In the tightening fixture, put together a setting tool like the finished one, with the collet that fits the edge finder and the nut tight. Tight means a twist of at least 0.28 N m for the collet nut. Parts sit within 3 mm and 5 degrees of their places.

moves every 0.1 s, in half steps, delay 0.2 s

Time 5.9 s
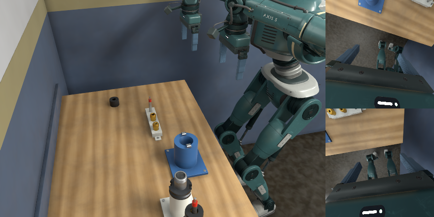C537 R525629528500600500473500596110e527586603 L553621459499600500473500596110e611579413

hold
B501502501
B504506503
B509511507
B513517510
B517522513
B520526515
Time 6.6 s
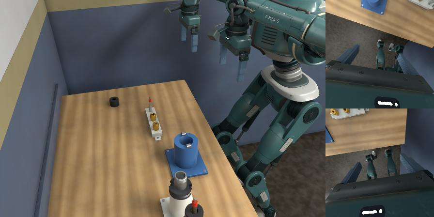C537 R524629523500600499471500596110e525586599 L552621455499600500472500596110e611579410

B522530517
B524533519
B526535521
B527536521
B527537521
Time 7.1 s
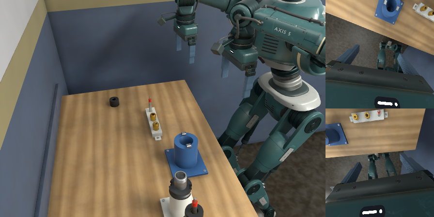C537 R518629498500600500465500594110e516586575 L551621431499600500466500594110e612579392

B526536521
B525534520
B523532518
B521528516
B518524514
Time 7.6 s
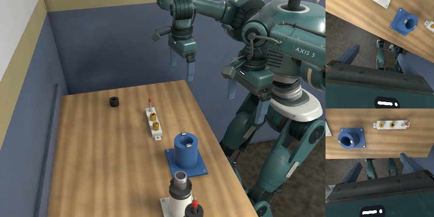C537 R514629466500600500458500591110e505586543 L552621403499600500459500591110e616579368

B515520512
B511515509
B507509506
hold
hold
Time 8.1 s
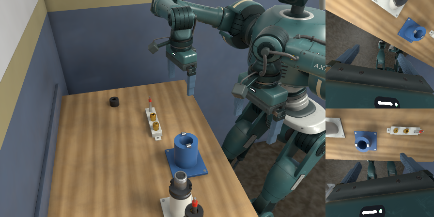C537 R512629448500600500454500589110e500586523 L553621386499600500455500589110e619579353

hold
hold
hold
hold
hold
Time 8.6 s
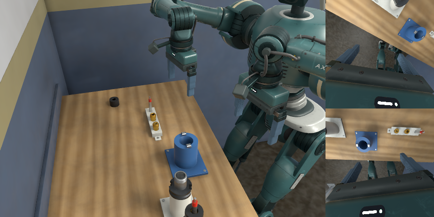C537 R512629448500600500454500589110e499586521 L553621386499600500454500589110e620579352

R488520514500504500460 L476514496500496500460
R476544531500506500460 L451530490500490500460
R466562545500510500460 L430542486502486499460
R463570550500512500460 L422546482500486500460
R463574550500512500460 L419550482500484500463
R461574551502510499461 L421550484500484500500e437506517
